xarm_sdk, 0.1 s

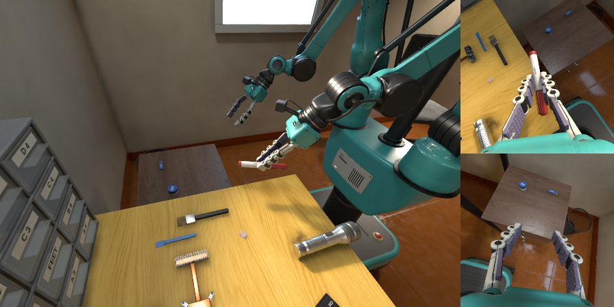R 508 -289 792, 63 7 -77, 11 -99 0, 68. L 535 49 847, 52 -20 -83, -36 -93 0, 16. Camera 768 431 1228, -25 -73 -64, -96 29 4
right.set_servo_cartesian([508.3, -289.2, 792.3, 179.9, -39.3, 6.1])
right.set_gripper_position(496)
left.set_servo_cartesian([535.2, 48.8, 847.2, 179.8, -34.0, -20.7])
left.set_gripper_position(114)

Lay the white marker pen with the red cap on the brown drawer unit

right.set_servo_cartesian([508.9, -289.2, 791.9, 179.9, -39.2, 6.1])
left.set_servo_cartesian([583.1, 24.1, 840.4, 176.5, -32.1, -24.2])
left.set_gripper_position(55)
